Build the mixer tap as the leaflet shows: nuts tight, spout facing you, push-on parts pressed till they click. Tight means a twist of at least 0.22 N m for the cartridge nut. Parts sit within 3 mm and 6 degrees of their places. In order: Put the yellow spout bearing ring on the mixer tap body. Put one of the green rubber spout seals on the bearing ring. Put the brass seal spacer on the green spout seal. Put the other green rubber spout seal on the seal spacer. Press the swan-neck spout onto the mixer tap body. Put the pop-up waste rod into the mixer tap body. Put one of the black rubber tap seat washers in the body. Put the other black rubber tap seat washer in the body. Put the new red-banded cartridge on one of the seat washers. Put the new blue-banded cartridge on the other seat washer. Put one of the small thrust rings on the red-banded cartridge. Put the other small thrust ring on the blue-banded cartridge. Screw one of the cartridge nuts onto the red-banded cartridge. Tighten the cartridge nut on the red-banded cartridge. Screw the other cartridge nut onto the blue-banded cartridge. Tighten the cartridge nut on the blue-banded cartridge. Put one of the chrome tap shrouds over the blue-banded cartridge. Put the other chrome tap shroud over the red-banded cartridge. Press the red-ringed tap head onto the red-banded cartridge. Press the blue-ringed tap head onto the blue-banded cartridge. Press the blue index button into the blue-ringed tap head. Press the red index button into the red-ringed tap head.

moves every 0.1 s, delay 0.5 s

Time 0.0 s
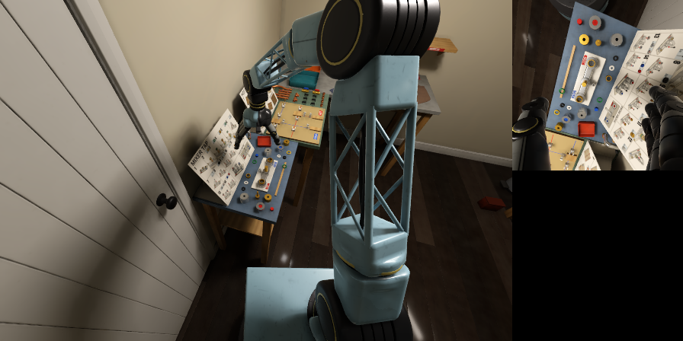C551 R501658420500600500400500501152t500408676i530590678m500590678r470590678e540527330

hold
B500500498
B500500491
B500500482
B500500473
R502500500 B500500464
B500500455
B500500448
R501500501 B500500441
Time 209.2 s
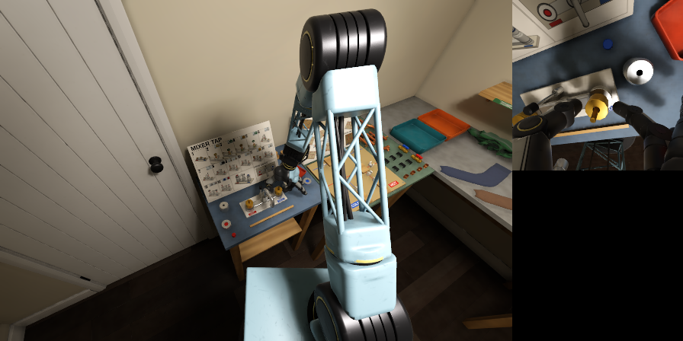C551 R528712391484599495594517531049t500463676i530625656m500535678r470624657e537539345

R499499498509444499500
R499499499507444501500
R500499500504444501500
R499500499502445500500
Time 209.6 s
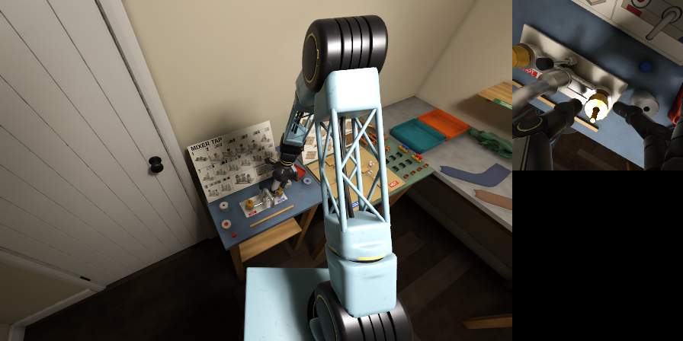C551 R528712391494599490541512590049t500463676i530625656m500535678r470624657e536539345

R499500500501449500500
R500500500500459500500
R501500501500472500500
R500500501500487500500
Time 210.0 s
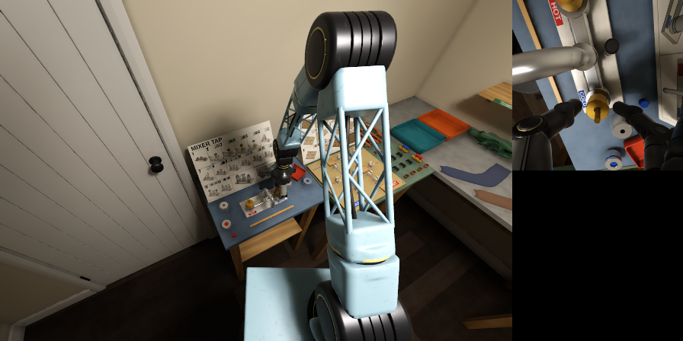C551 R527711391499600500461500592049t500463676i530625656m500535678r470624657e541537344

hold
hold
hold
Rt500508500m500495502
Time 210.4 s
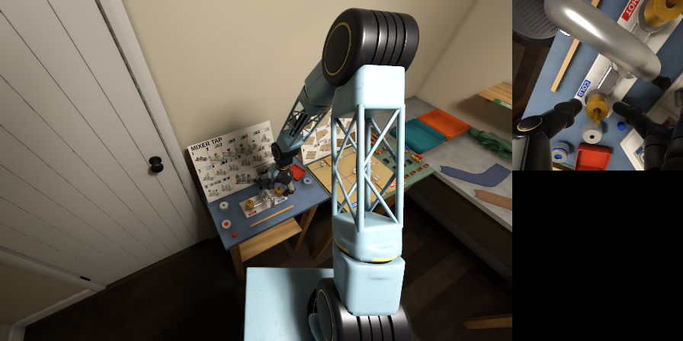C551 R527711390500600500410500544049t500463676i530625656m500535678r470624657e549538345

Rm500494501
Rt500507500m500493501
Rm500491499
Rt500503500m500491499
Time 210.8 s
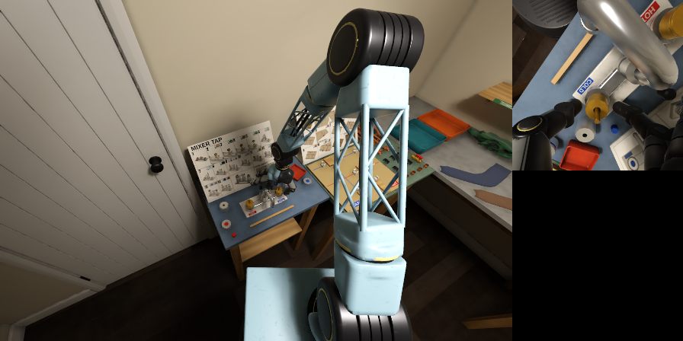C551 R527711391500600500409500541049t500463676i530625656m500535678r470624657e550538345

Rt500504500m500491499
Rt500505499m500490498
Rt500506498
Rt500507498
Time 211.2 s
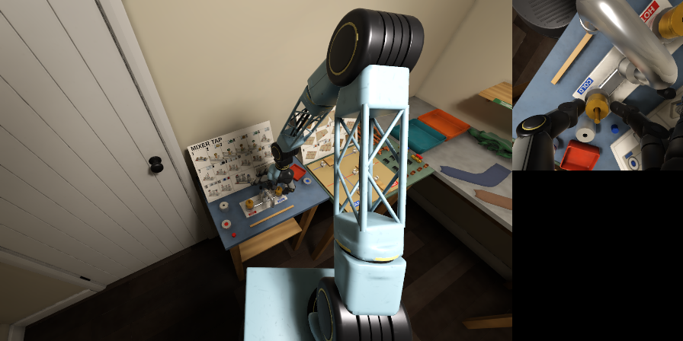C551 R527711391500600500409500542034t500470676i530625656m500527679r470624657e550538345

Rt500508497
Rt500509497
hold
R500500500500502500500
R500500500500512500500
R500500499500526500500
R500500499499541500500
R500501500499550500500
R500501500498555499500
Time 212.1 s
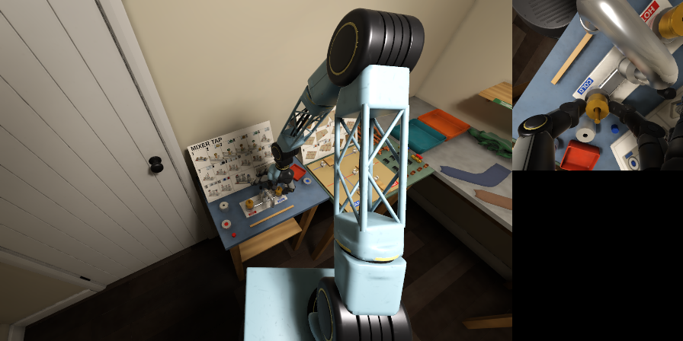C551 R527711391499600500409499542031t500471676i530625656m500526679r470624657e550538345

R500501500497556498500
R501501501494556499500
R501501501491556501500
R502501501490556503500
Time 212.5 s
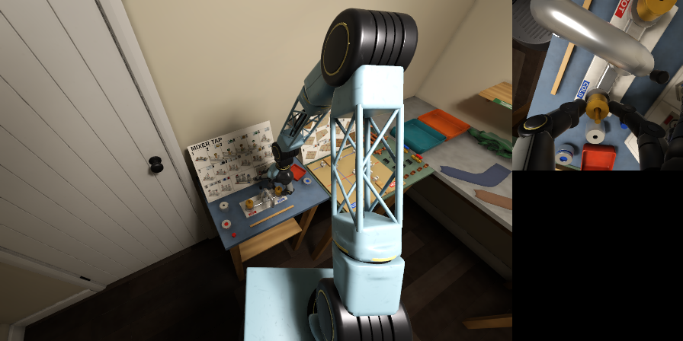C551 R527712391499600500436499576031t500471676i530625656m500526680r470624657e543538344

R502500500491556504500
R502500499493555504500
R501500499496555504500
R500500498499556501500
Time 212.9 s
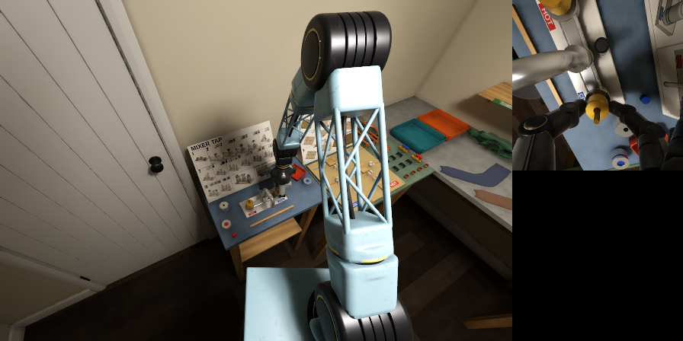C551 R528712391499600495511505599031t500471676i530625656m500526679r470624657e536539345

R500499497501555498500
R499499498500548496500
R499499498499541494500
R499499498499537493500
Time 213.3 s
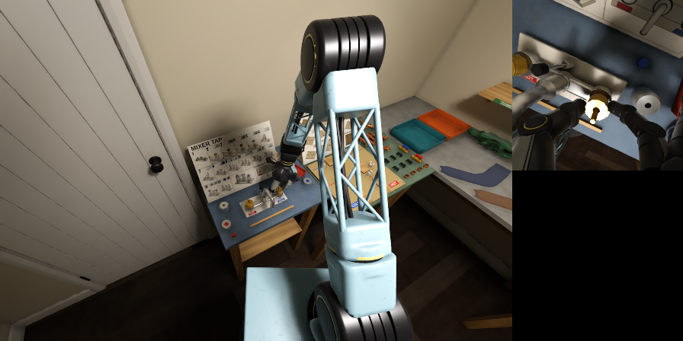C551 R528712391485598491584517551032t500471676i530625656m500526679r470624657e537540346

R499499499498536494500
R499499499497537495500
R499499499497538495500
R499500499497541495500
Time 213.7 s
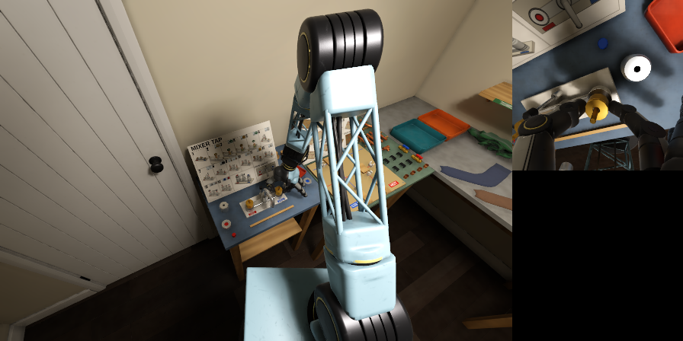C551 R528712390488599501598512482032t500471676i530625656m500526680r470624657e528538342

R500500500497545497500
R500500500498542498500
R500500499499536499500
R501500499500523500500
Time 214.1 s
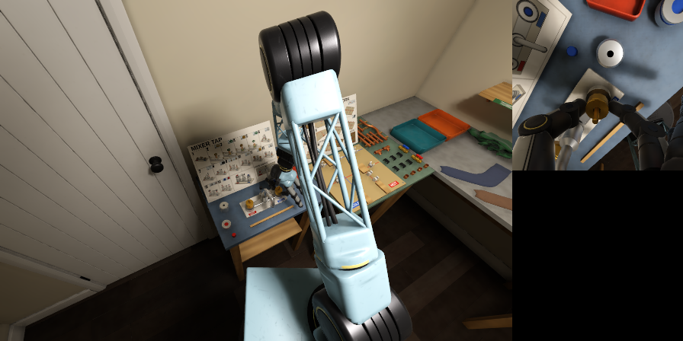C551 R527712390496600502579505439032t500471676i530625656m500526680r470624657e510541337

R501500499500510500500
hold
hold
R501500498499500500500t500500501m500491497
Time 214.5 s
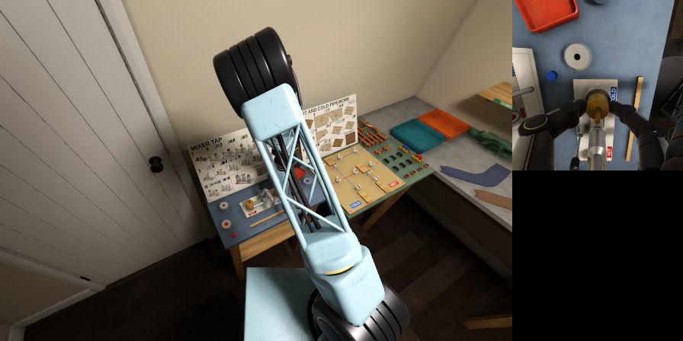C551 R527712390500600500525500403031t500472675i530625656m500526680r470624657e496546334

R501500498499502500500t500500501m500496499
Rt500501500m500501500
R500501500500498500500t500501499
R500500500500487500500t500501499m500502500
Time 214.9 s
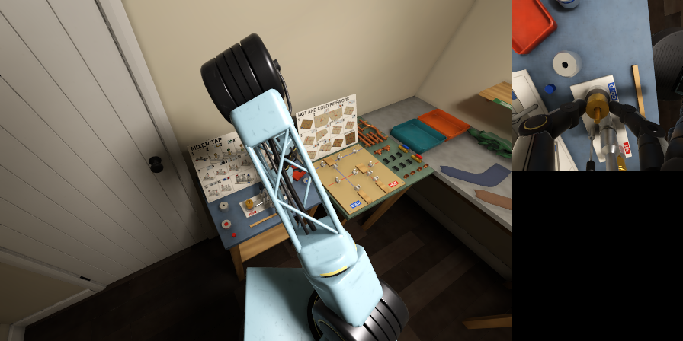C551 R527712390500600501515501401031t500472675i530625656m500526680r470624657e495546334

R500500500500474500500t500500499m500502500
R500500500501462500500t500499499m500503500
R501500500501455501500t500495500m500506500
R501499499502455502500t500490500m500508499
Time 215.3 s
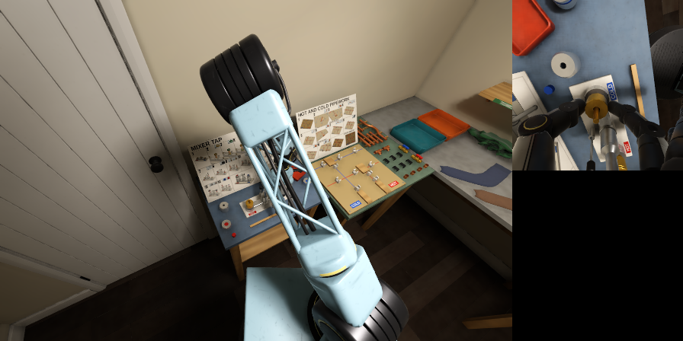C551 R528711390500600500513500401034t500469677i530625656m500526680r470624657e495546334

R501499500503458504500t500493500m500505499
R502499500504461505500t500497500m500502499
R502499501503463506500t500501500m500500499
R502500501502463507500e545496511
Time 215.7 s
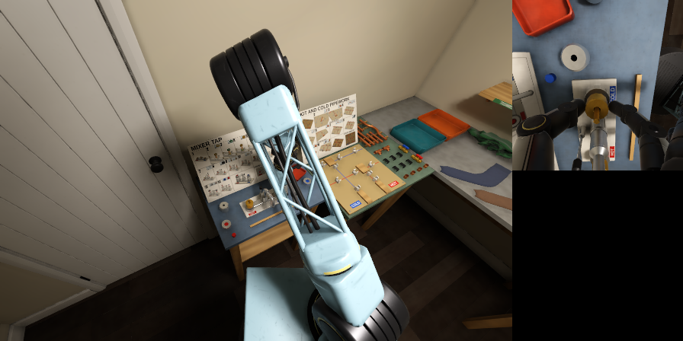C551 R527712390500600501553501415037t500468676i530625656m500529680r470624657e503543336

R501500501501463507500
R501500502500458507500
R501500502499451506500
R501500502499446504500
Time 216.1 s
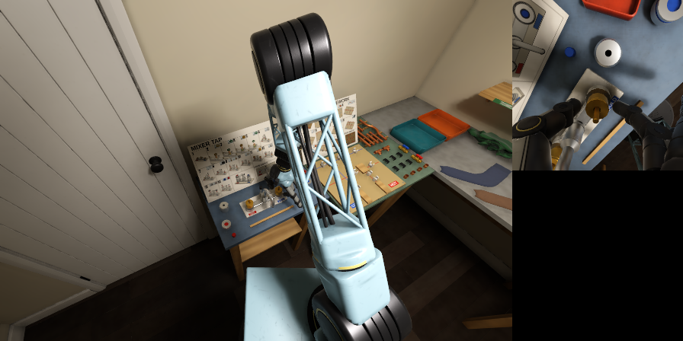C551 R528712390494600503592507460050t500461676i530625656m500535679r470624657e521538340

R499500501500444500500
R498499500503444497500
R497500499506444495500
R498500499508444496500
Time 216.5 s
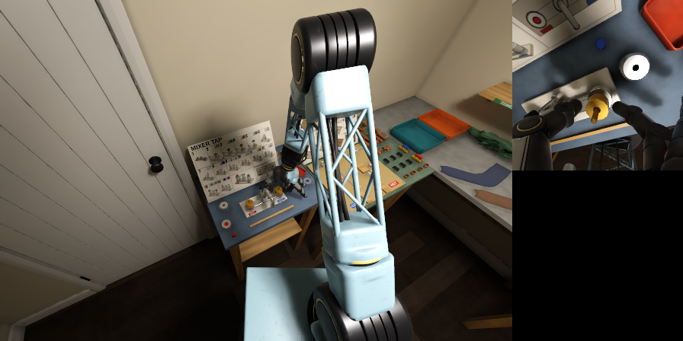C551 R528712391484599497597516518049t500463676i530625656m500535678r470624657e535539344

R498500498509444497500
R499499499508444499500
R500500499506444500500
R500500500503445501500
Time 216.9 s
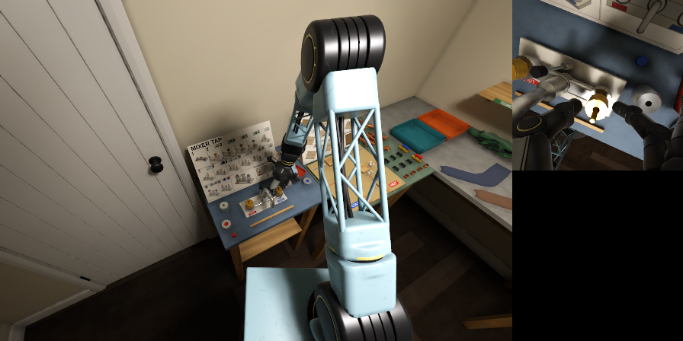C551 R528711391492599489554514583048t500463676i530625656m500535678r470624657e535540345

R500500499501445501500
R500499500500452500500
R500499500500462500500
R500500500500477500500
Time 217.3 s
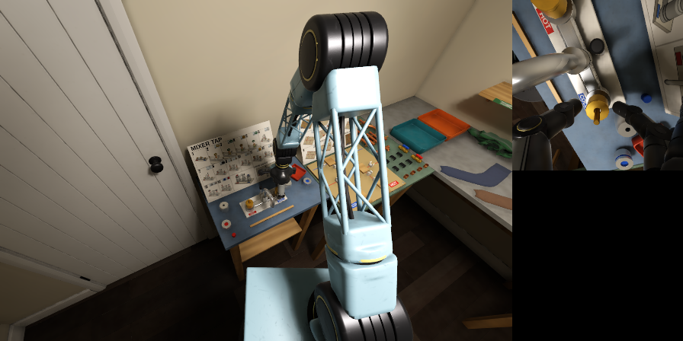C551 R527711391500600498475502597048t500463676i530625656m500535678r470624657e538538344

R501500500500491500500
hold
hold
Rt500505500m500496500
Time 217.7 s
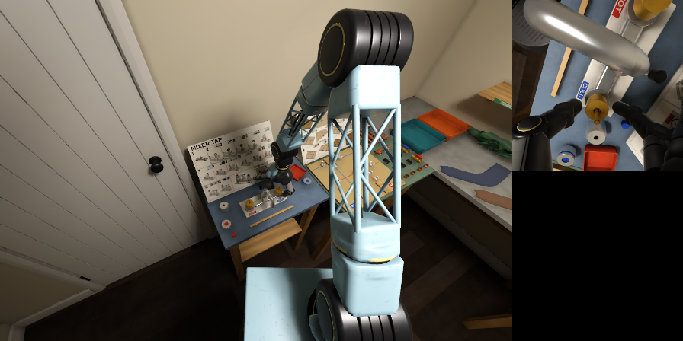C551 R527711390500600500416500554048t500463676i530625656m500535678r470624657e547538345

Rt500509500m500493501
hold
Rt500505500m500493500
Rt500503500m500491499
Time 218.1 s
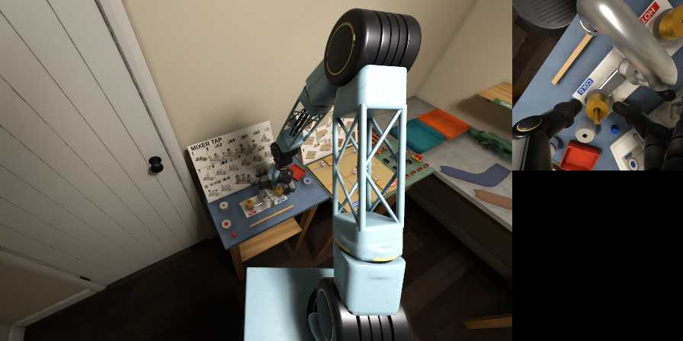C551 R527711390500600500409500542048t500463676i530625656m500535678r470624657e548538345

Rt500504500m500491499
Rt500506500m500491499
Rt500507499m500491498
Rt500509498m500491498
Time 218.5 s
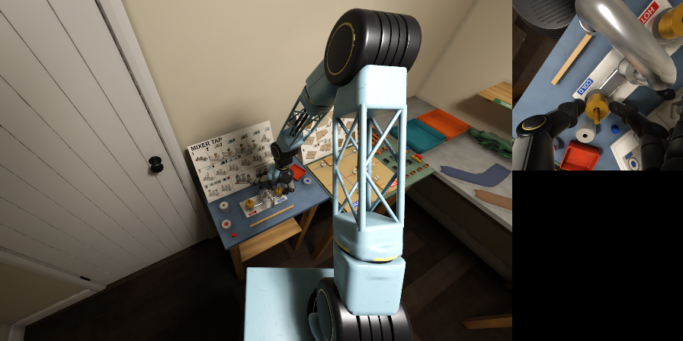C551 R527711390500600500409500542034t500470676i530625656m500527679r470624657e548538345

Rt500509497
Rt500510496
Rt500510495
R500500500500502500500
R500500501500512500500
R500500501500525500500
R499500501500540500500
R500500501500551500500
R500500501498556499500
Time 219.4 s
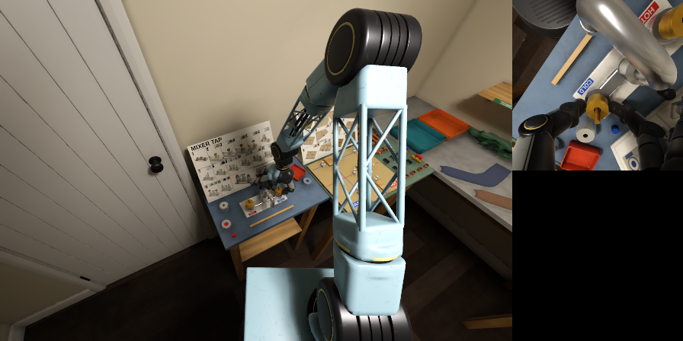C551 R527711390500600500409500542032t500471676i530625656m500526680r470624657e548538345

R500500501496556499500
R500501501494556499500
R501501501491556500500
R502500501490556502500
